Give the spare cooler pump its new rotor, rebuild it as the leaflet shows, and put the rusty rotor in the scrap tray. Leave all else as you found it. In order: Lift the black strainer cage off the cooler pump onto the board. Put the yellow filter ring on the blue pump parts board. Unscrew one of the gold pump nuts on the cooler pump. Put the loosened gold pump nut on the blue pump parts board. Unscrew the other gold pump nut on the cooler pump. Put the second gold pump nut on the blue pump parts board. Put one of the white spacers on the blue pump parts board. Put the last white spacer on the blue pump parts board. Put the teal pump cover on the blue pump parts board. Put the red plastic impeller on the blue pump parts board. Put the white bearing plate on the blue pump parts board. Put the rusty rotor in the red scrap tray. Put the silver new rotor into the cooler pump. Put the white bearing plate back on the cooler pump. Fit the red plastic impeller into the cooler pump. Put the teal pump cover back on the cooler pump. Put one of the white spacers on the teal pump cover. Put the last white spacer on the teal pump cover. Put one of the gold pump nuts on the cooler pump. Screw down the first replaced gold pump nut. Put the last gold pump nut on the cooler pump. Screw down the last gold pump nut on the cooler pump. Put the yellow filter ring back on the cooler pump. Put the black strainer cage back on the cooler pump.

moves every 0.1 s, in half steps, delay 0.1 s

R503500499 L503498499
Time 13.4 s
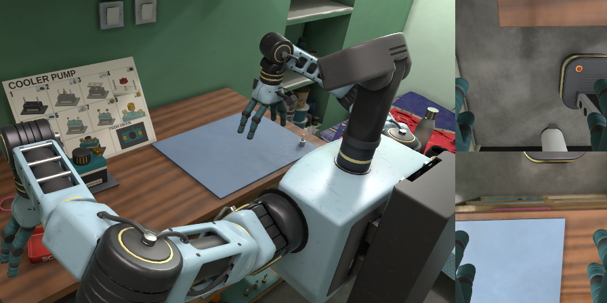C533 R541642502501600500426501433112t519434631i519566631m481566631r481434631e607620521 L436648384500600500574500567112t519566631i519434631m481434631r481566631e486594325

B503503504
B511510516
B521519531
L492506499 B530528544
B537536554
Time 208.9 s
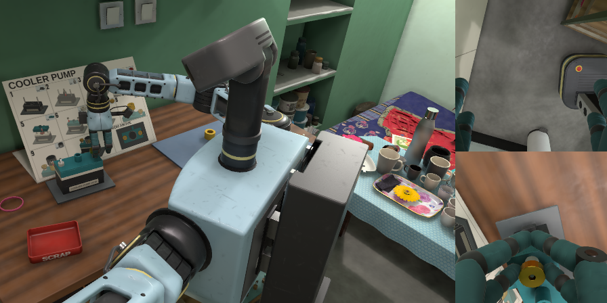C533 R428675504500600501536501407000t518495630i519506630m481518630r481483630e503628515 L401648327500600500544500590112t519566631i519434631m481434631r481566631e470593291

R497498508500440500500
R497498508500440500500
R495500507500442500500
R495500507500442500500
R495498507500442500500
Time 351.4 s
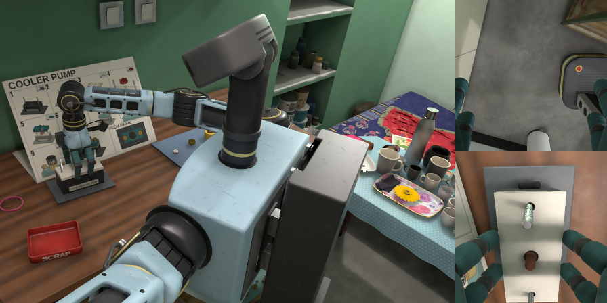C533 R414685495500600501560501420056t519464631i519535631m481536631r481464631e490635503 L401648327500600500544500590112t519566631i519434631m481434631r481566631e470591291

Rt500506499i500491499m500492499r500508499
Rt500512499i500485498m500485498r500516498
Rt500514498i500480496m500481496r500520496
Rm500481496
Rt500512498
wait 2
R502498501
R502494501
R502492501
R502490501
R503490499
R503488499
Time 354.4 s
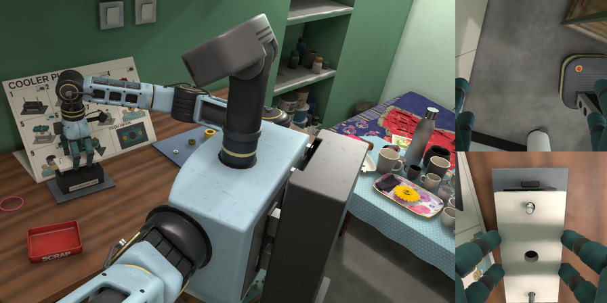C533 R414678495500600501560501420053t519466631i519534631m481535631r481466631e490631503 L401648327500600500544500590112t519566631i519434631m481434631r481566631e470591291

R502484501
R504484501
R504486501
R504486501
R502484501
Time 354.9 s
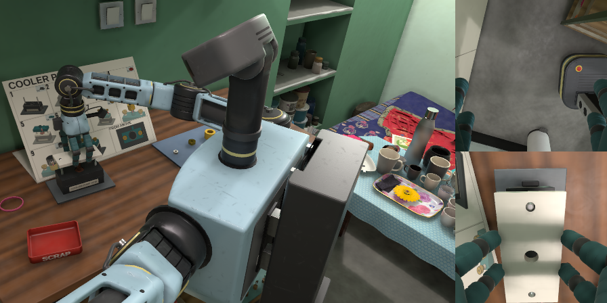C533 R414674495500600501560501420053t519466631i519534631m481535631r481466631e489630503 L401648327500600500544500590112t519566631i519434631m481434631r481566631e470591291

R503484499
R503484499
R504484499
R504488501
hold
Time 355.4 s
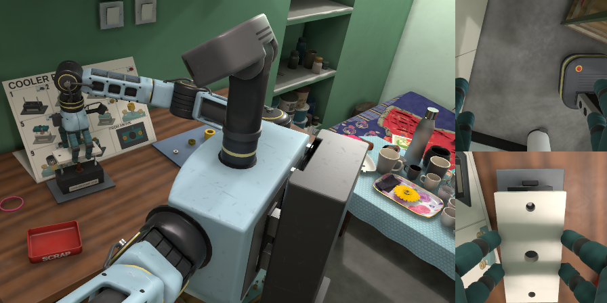C533 R414671495500600501560501420053t519466631i519534631m481535631r481466631e489628503 L401648327500600500544500590112t519566631i519434631m481434631r481566631e470591291

hold
R502496501
R502482501
R508470501
R529466508
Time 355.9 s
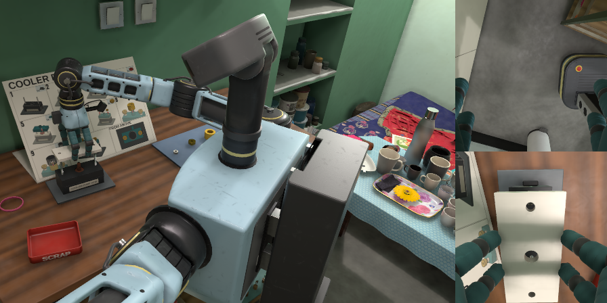C533 R414669495500600501560501420053t519466631i519534631m481535631r481466631e489628503 L401648327500600500544500590112t519566631i519434631m481434631r481566631e470591291

R555474517
R580488526e567504558
R599502533e583502565
R608508532e594506563
R609512532e597506556
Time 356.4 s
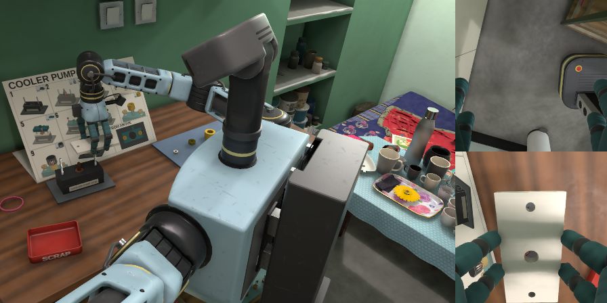C533 R426665499499600501560502420053t519466631i519534631m481535631r481466631e500627513 L401648327500600500544500590112t519566631i519434631m481434631r481566631e470591291

R609510532
R609512534
R608512536
R607512538
R608512536
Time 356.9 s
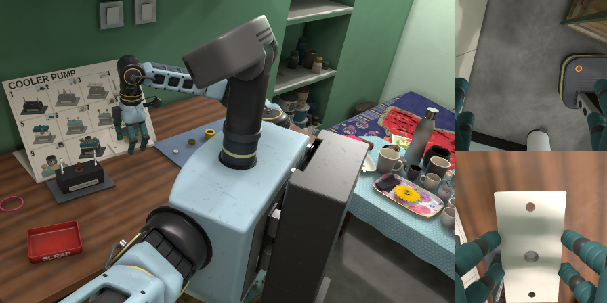C533 R452668507499600501560502420053t519466631i519534631m481535631r481466631e523628523 L401648327500600500544500590112t519566631i519434631m481434631r481566631e469592291

R609510534
R609510532
R609510534
R609512534
R609512534
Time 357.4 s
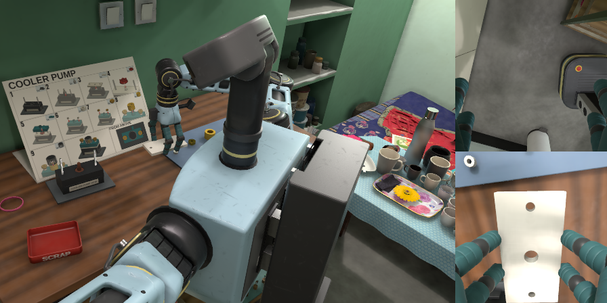C533 R475671514499600501560502420053t519466631i519534631m481535631r481466631e548625525 L401648327500600500544500590112t519566631i519434631m481434631r481566631e469592291

R608510532
R608510532
R607510534
R607510534
R606516531
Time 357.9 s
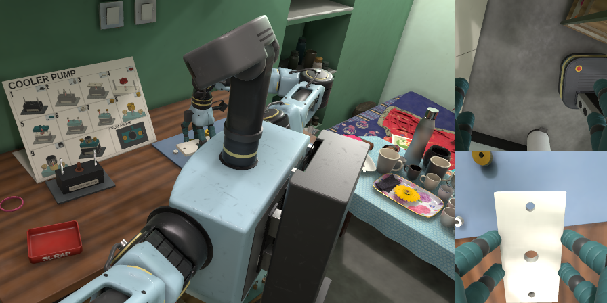C533 R499673521499600501560501420053t519466631i519534631m481534631r481466631e573616516 L401648327500600500544500590112t519566631i519434631m481434631r481566631e469592291

R602526530
R589548525e555478445
R571568521
R546580514
R525582507
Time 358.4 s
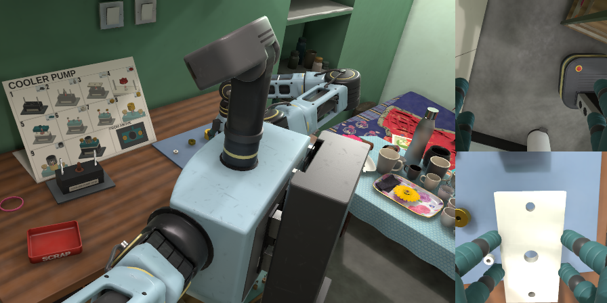C533 R519683527499600500560501420052t519466631i519534631m481534631r481466631e588609503 L402648327500600500544500590112t519566631i519434631m481434631r481566631e469592291

R512570502
R504554499
R503530499
hold
hold
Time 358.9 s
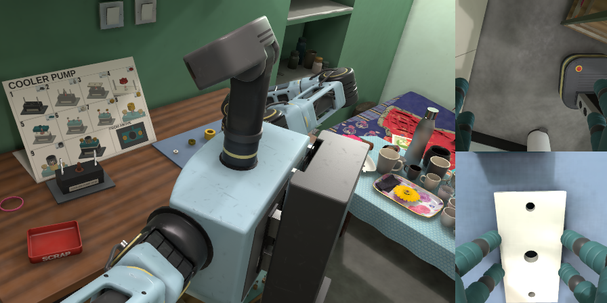C533 R521696528500600501560500420052t519466631i519534631m481534631r481466631e586609505 L401648327500600500544500590112t519566631i519434631m481434631r481566631e469592291

R501500498
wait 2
R500500500
R500502500
R500504500
R500504500
R501504498
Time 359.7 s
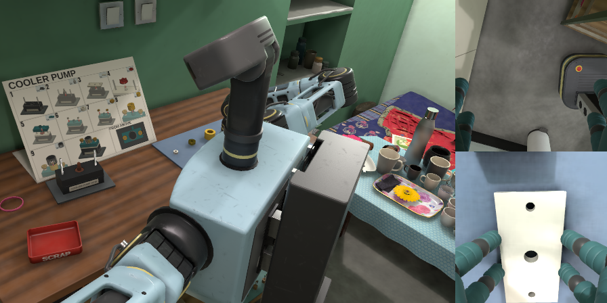C533 R521697528500600501560501420052t519466631i519534631m481534631r481466631e586610505 L401648327500600500544500590112t519566631i519434631m481434631r481566631e469592291

R503504499
R503504499
R503506499
R501498498
hold
hold
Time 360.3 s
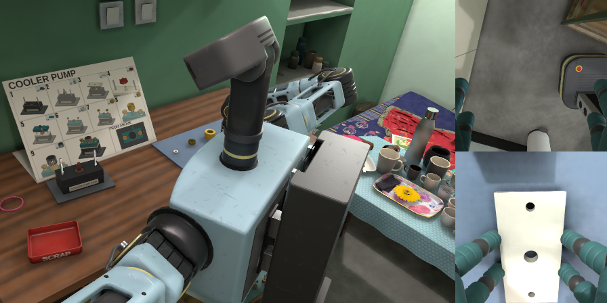C533 R521698528500600501560501420052t519466631i519534631m481534631r481466631e586610506 L401648327500600500544500590112t519566631i519434631m481434631r481566631e469592291

R502500501
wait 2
Rt500509499i500485498m500486498r500514498
Rt500503500i500495500m500495500r500505500
Rt500499500i500501500m500501500r500499500
Rt500497500i500503500m500503500r500497500
Rt500495500i500505500m500505500r500495500
Rt500489500i500510500m500510500r500489500
Rt500491500m500511500r500489500
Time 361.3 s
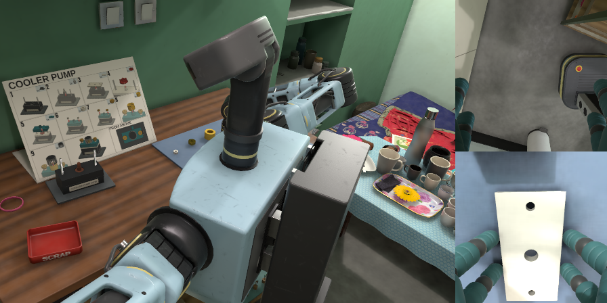C533 R521698528500600501560501420061t519462631i519538631m481538631r481462631e586610505 L401648327500600500544500590112t519566631i519434631m481434631r481566631e469592291

Rt500495500i500506500m500508500r500493500
Ri500502500m500502500r500498500
hold
Rr500501500
Rm500499500
R500496500
R500482500
R501462498
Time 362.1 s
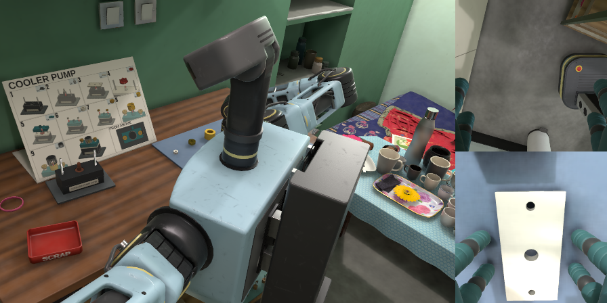C533 R521697528500600501560501420075t519455631i519545631m481546631r481455631e586610505 L401648327500600500544500590112t519566631i519434631m481434631r481566631e469592291

R497436497
R491420497500502500500
R471420492500508500500
R451432489500516500500
R423450483498526499500
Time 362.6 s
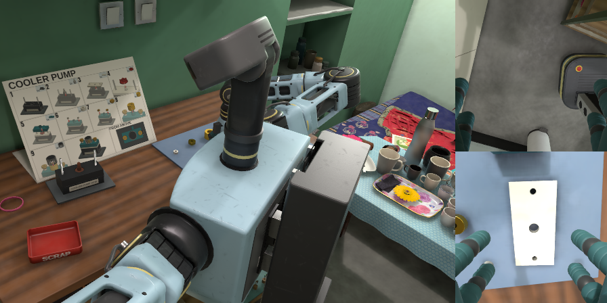C533 R518683527500600501557501418075t519455631i519545631m481546631r481455631e588608503 L401648327500600500544500590112t519566631i519434631m481434631r481566631e469592291

R404464479498536499500
R390472474499540502500
R385474472499542502500
R383474471499542502500
R384474469499542502500
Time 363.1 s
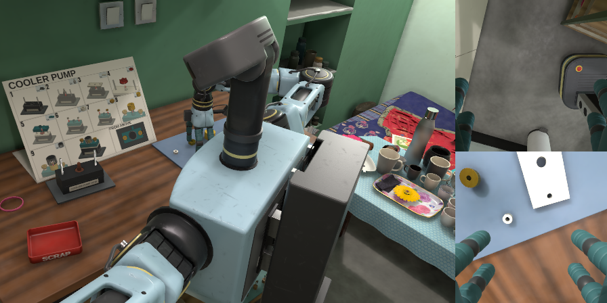C533 R495675522500600501532501405075t519455631i519545631m481546631r481455631e573616516 L401648327500600500544500590112t519566631i519434631m481434631r481566631e469592291

R382474469501540503500
R382474469502540501500e373544529
R381474471502542501500
R380474473501542503500
R381476471499542502500
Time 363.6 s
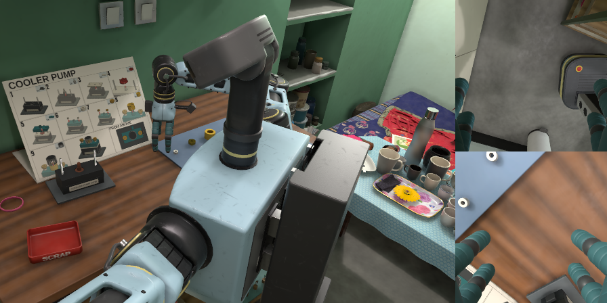C533 R471670517501600501504501400075t519455631i519545631m481545631r481455631e545627525 L401648327500600500544500590112t519566631i519434631m481434631r481566631e469592291

R383476471501540503500
R387476473501540503500
R393478473501540503500e392486470
R399486473501536503500e401474467
R403494470501530503500
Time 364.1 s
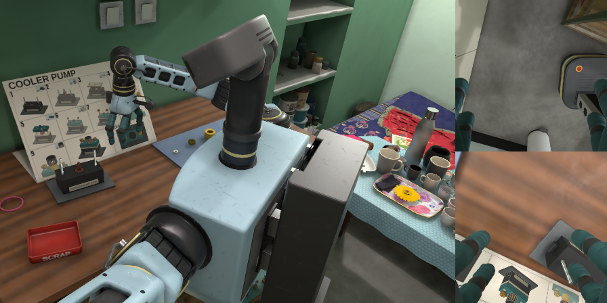C533 R442664510501600500469501405075t519455631i519545631m481545631r481455631e517629521 L401648327500600500544500590112t519566631i519434631m481434631r481566631e469592291

R401506463501524503500
R396514457501518503500
R400524454501514503500
R409526457503510503500
R429524466502508505500
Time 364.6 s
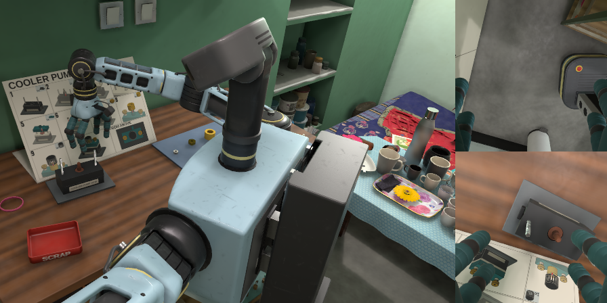C533 R419666501502600500454501411075t519455631i519545631m481545631r481455631e495626510 L401648327500600500544500590112t519566631i519434631m481434631r481566631e470593291

R449520476502506505500
R472512488
hold
hold
R501500503
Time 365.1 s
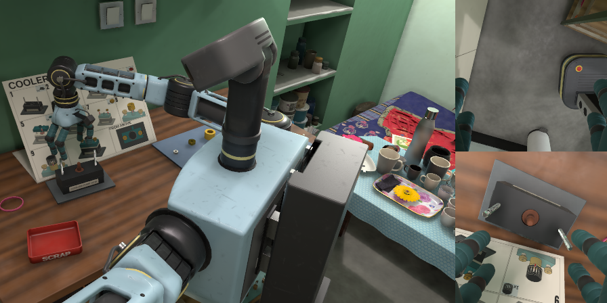C533 R410670497501600501451501413075t519455631i519545631m481545631r481455631e486625500 L401648327500600500544500590112t519566631i519434631m481434631r481566631e470593291

hold
hold
Rt500506500i500494500m500494500r500505500
R504504501t500512500i500488500m500488500r500511500
R504508501t500512500r500511500
R504512501t500512500i500488500m500488500r500511500
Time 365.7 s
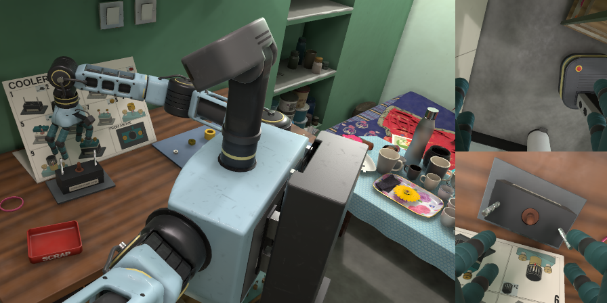C533 R410670497500600501451501413060t519462631i519538631m481539631r481461631e486626500 L401648327500600500544500590112t519566631i519434631m481434631r481566631e470593291

R504514499t500512500i500488500m500488500r500512500
R504514499t500512500i500488500m500488500r500512500
R504514501t500507500i500488500m500488500r500513500
R504514501t500505500i500494500m500494500r500506500
R502514501t500503500i500495500m500495500r500506500
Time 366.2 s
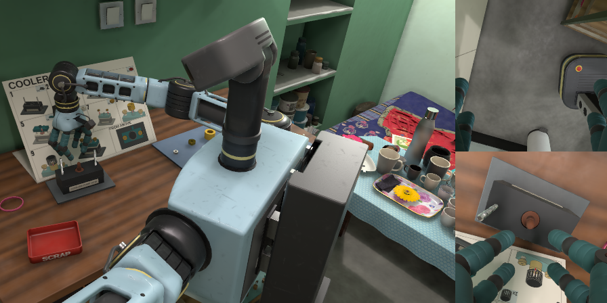C533 R410673497500600501451501413028t519478631i519522631m481523631r481477632e486627500 L401648327500600500544500590112t519566631i519434631m481434631r481566631e470593291

R502512501t500505499i500495498m500495498r500505498
R502512501t500501500i500498500m500498500r500502500
R504512501
R504512501t500499500
R504512501
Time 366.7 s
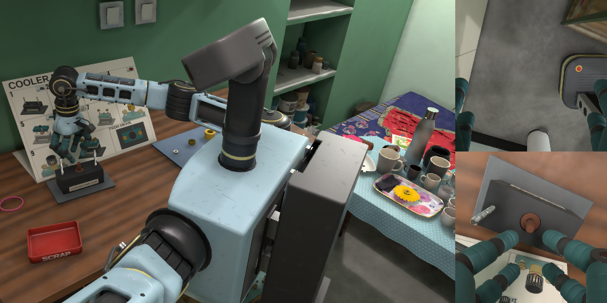C533 R410677497500600501451501413022t519481631i519519631m481519631r481481631e486628500 L401648327500600500544500590112t519566631i519434631m481434631r481566631e470593291

R504514499
R504514499
R502512501
R502512501
R504512501
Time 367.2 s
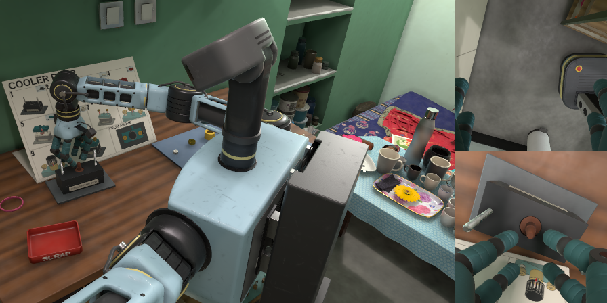C533 R410680497500600501451501413022t519481631i519519631m481519631r481481631e486630501 L401648327500600500544500590112t519566631i519434631m481434631r481566631e470593291

R504512499
R504512501
R502512501
R502508501
hold
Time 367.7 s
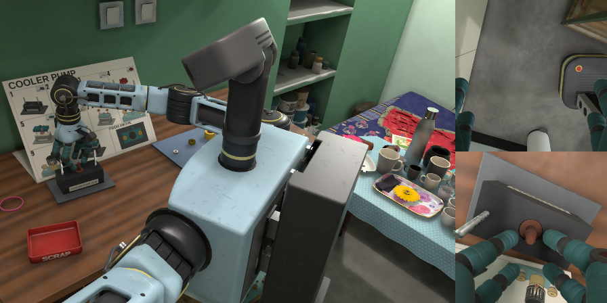C533 R410683497500600501451501413022t519481631i519519631m481519631r481481631e487631500 L401648327500600500544500590112t519566631i519434631m481434631r481566631e470593291

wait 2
Rt500504501i500494500m500494500r500506500
hold
Rt500505500i500494500m500494500r500506500
Rt500506500i500494500m500494500r500506500
Rt500506500i500494500m500494500r500506500
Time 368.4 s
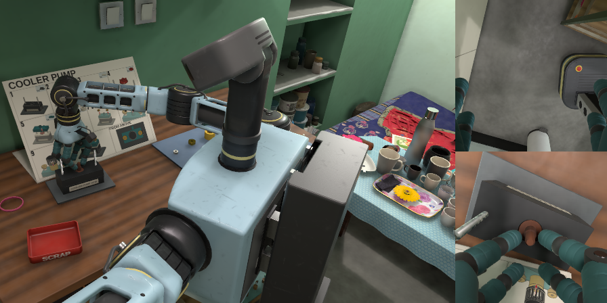C533 R410683497500600501451501413013t519484632i519514631m481514631r481486631e487631500 L401648327500600500544500590112t519566631i519434631m481434631r481566631e470593291

Rt500505500i500494500m500494500r500506500
Rt500501500i500499500m500494500r500506500
Rt500503499i500496499m500498499r500502499
Rt500508497i500489495m500492496r500508496
Rt500513494i500482491m500486492r500514492
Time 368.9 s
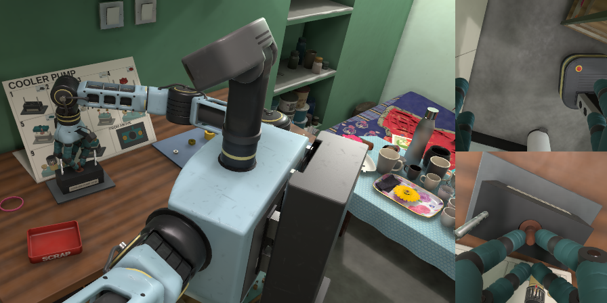C533 R410683497500600501451501413007t519488632i519511632m481507632r481493632e487631500 L401648327500600500544500590112t519566631i519434631m481434631r481566631e470593291

Rt500515493i500478488m500482490r500518490
Ri500479489
hold
Rt500511495i500482491m500486493r500514493
Rt500508497i500487494m500492496r500508496
Rt500506497i500489495m500494497r500506497
hold
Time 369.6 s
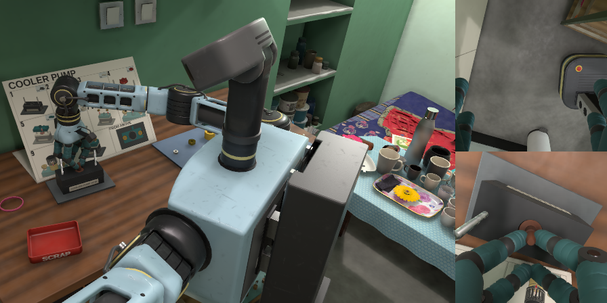C533 R410683497500600501451501413004t519490631i519510632m481506630r481494630e487631500 L401648327500600500544500590112t519566631i519434631m481434631r481566631e470593291

hold
Rt500507498
R504496499
R504492499
R504490501
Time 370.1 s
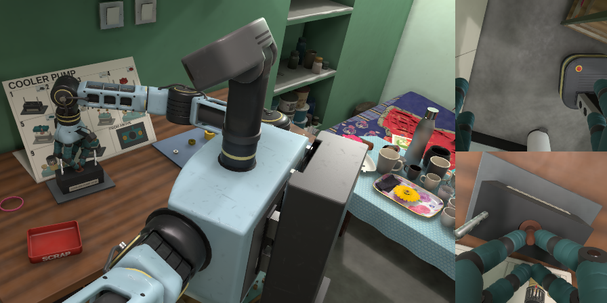C533 R410683497500600501451501413004t519489631i519510632m481506630r481494630e487631500 L401648327500600500544500590112t519566631i519434631m481434631r481566631e470593291

R502488501
R502486501
R503486499
R504484501
R504484501
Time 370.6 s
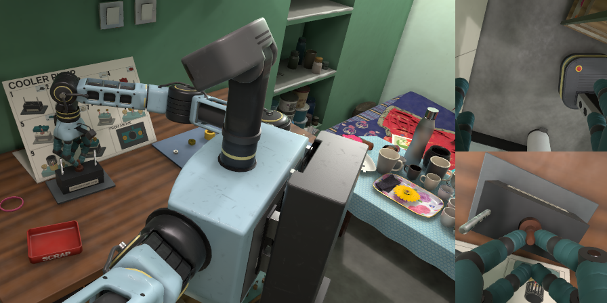C533 R410680497500600501451501413004t519489632i519510632m481506630r481494630e487630501 L401648327500600500544500590112t519566631i519434631m481434631r481566631e470593291

R504484501
R502484501
R502484501
R502484501
R504486501
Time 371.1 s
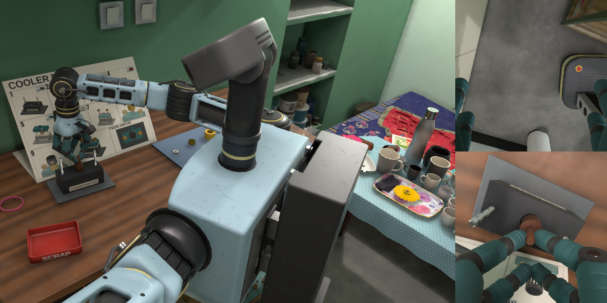C533 R410677497500600501451501413004t519489632i519510632m481506630r481494630e486629501 L401648327500600500544500590112t519566631i519434631m481434631r481566631e470593291

R504490501
hold
hold
hold
R503484499
R503466499
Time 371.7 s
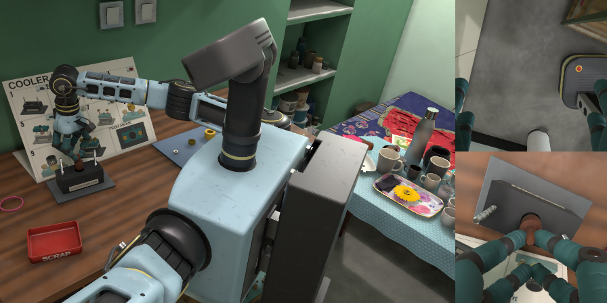C533 R410675497500600501451501413004t519489632i519510632m481506630r481494630e486628501 L401648327500600500544500590112t519566631i519434631m481434631r481566631e470593291

R502442501
R503428499
R503424484498496499500
R506430464498490499500
R508456435500484500500
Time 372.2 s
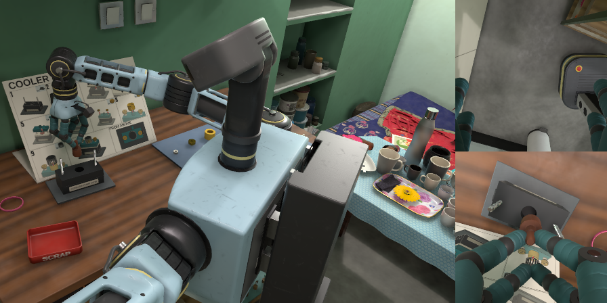C533 R410664496500600501452501412004t519489632i519510632m481506630r481494630e485623500 L401648327500600500544500590112t519566631i519434631m481434631r481566631e470593291

R510484412500478500500
R510504400501474498500t500509496i500487494m500491496r500509496
R511510396501472498500t500510496i500485493m500489495r500511495
R510510393498472499500t500511495i500483492m500488494r500513494
R510510393498472499500t500509496i500485493m500490495r500511495
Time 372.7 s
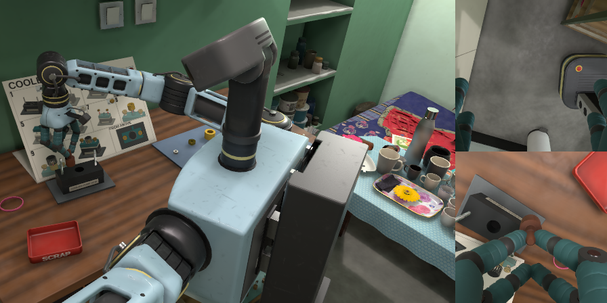C533 R411660475500600502469502405004t519490631i519510632m481506630r481494630e483622497 L401648327500600500544500590112t519566631i519434631m481434631r481566631e470593291

R510510393498472499500t500511495i500483492m500488494r500512494
R511510396498472499500t500509496i500485493m500490495r500510495
R509510395498472499500t500506497i500489495m500494497r500507497
R509514397500472500500t500506498
R509526403500472500500
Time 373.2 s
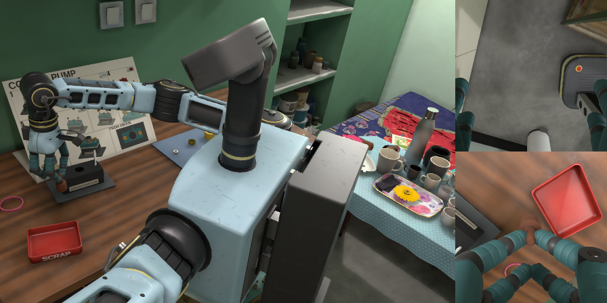C533 R412662451501600501490501400004t519490631i519510632m481506630r481494630e478623488 L401648327500600500544500590112t519566631i519434631m481434631r481566631e470593291

R508540416499474502500m500493497
R507564437497482501500t500508497i500488495m500492497
R506586460t500509497i500486494m500490496r500510496
R505592480t500511496i500484493m500488495r500511495
R505588493t500512495i500482491m500487493r500513493
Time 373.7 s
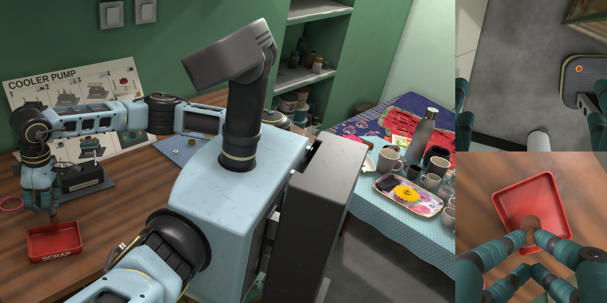C533 R413675436500600501505501400004t519490632i519510632m481506630r481494630e475628480 L401648327500600500544500590112t519566631i519434631m481434631r481566631e470593291

R504570499t500513494i500480490m500485492r500515492
R504552501t500513494i500478489m500483491r500517491
R504530501
hold
Rt500509496i500484493m500489495r500511495
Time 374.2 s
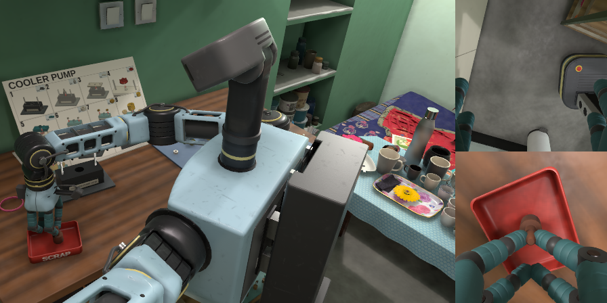C533 R413689435500600501505501400003t519490631i519509632m481505630r481494630e475635480 L401648327500600500544500590112t519566631i519434631m481434631r481566631e470593291

R502498501t500506497i500489495m500494497r500506497
hold
R502498501
R502500501t500507498
R504504501
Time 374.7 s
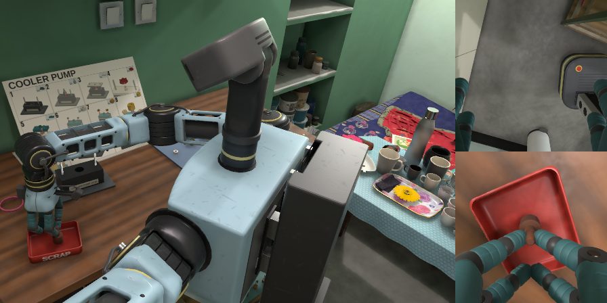C533 R413689435500600501505501400004t519489631i519510632m481506630r481494630e475635480 L401648327500600500544500590112t519566631i519434631m481434631r481566631e470593291

R504506501
R504506501
R502506501
R502506501
R502506501
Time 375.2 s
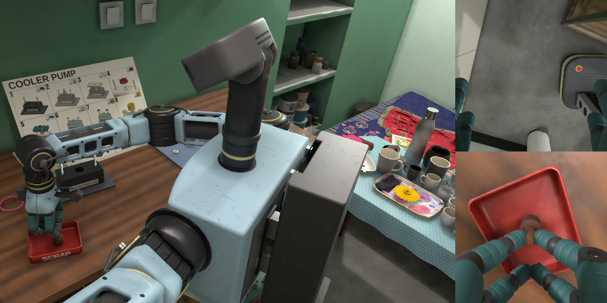C533 R413690435500600501505501400004t519489632i519510632m481506630r481494630e476636480 L401648327500600500544500590112t519566631i519434631m481434631r481566631e470593291

R504506501
R504508501
R502498501
Rt500508497i500488495m500492497r500508497
R502498501
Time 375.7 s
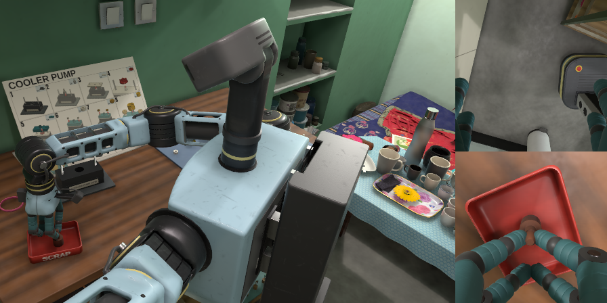C533 R413691435500600501505501400004t519490632i519510631m481506630r481494630e476636479 L401648327500600500544500590112t519566631i519434631m481434631r481566631e470593291

hold
R504498501m500492496r500508496
hold
Rt500506498i500491496m500494497r500506497
Rt500502499i500497499m500498499r500502499
Rt500499500i500501500m500501500r500499500
Rt500497500i500503500m500503500r500497500
Rt500495500i500505500m500505500r500495500
Rt500487499i500513499m500514500r500486500
Rt500490499i500510499
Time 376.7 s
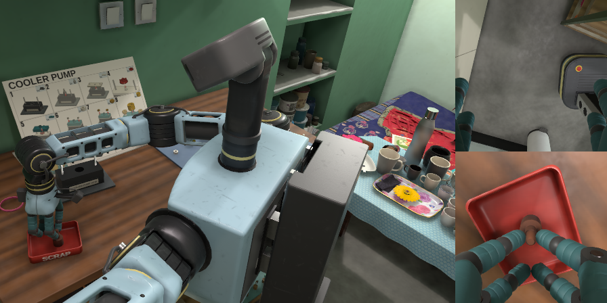C533 R413691435500600501505501400010t519487632i519513632m481508631r481491631e476636479 L401648327500600500544500590112t519566631i519434631m481434631r481566631e470593291

Rt500494499
Ri500502500m500505500
hold
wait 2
R504496501
R504476501
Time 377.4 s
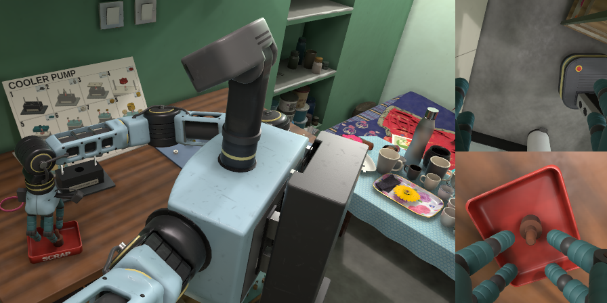C533 R413691435500600501505501400029t519477631i519522631m481522631r481478631e476636479 L401648327500600500544500590112t519566631i519434631m481434631r481566631e470593291

R502450501
R504416501
R509390510
R535388538500504500500
R561402573500508500500e533458582
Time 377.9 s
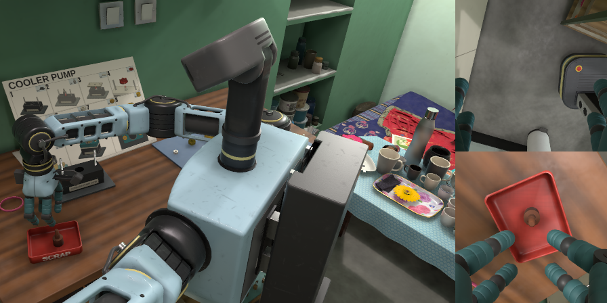C533 R414675436500600501504501400029t519477631i519522631m481522631r481478631e475631481 L401648327500600500544500590112t519566631i519434631m481434631r481566631e470593291

R587434603501512498500e560468612
R602464621501514498500e581470624
R608484627501516498500e599476622
R610492628499516496500e612486610
R610492628499514496500
